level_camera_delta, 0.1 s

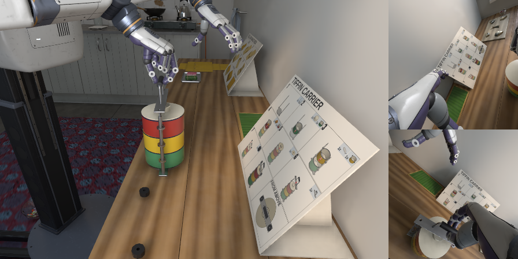R -90 206 682, 0 100 0, 100 0 -1, 12, tips 15 32 124, 24 59 126, 7 60 125, -10 42 56, -22 42 51. L 63 160 854, 0 100 0, -75 0 66, 96, tips 15 35 108, 21 -128 108, 4 -128 109, -12 -129 106, -31 -124 85. Base. Camera 473, 0 47 88, 100 -1 0

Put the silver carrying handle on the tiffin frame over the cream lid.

R499505500500500500488t501509497i499495499m500497499r500500500l500500500 L500500500t500500500m500500500r500500500l500500499
